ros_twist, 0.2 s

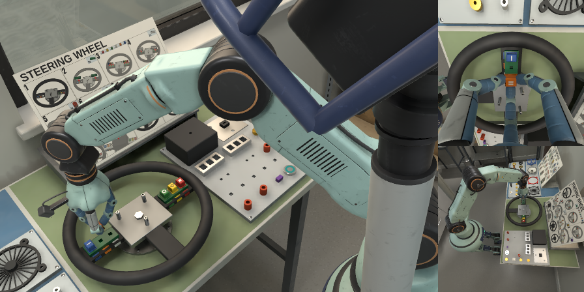R 497 289 110, 1 4 -100, 82 -57 -1, 14, tips 0 -18 146, 16 9 146, -8 4 145. Base. Camera -84 494 823, 51 -53 -68, -75 -66 -5

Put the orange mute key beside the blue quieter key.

twist: {linear: {x: 0.008, y: 0.023, z: -0.077}, angular: {x: 0.01, y: 0.01, z: 0.00}}
gripper: {position: 0.000}
thumb: {thumb_x: 0.000, thumb_y: -0.011, thumb_z: 0.005}
index: {index_x: 0.014, index_y: 0.010, index_z: 0.004}
middle: {middle_x: -0.012, middle_y: 0.005, middle_z: 0.007}
cmd_vel: {linear: {x: 0.000, y: 0.000}, angular: {z: 0.00}}
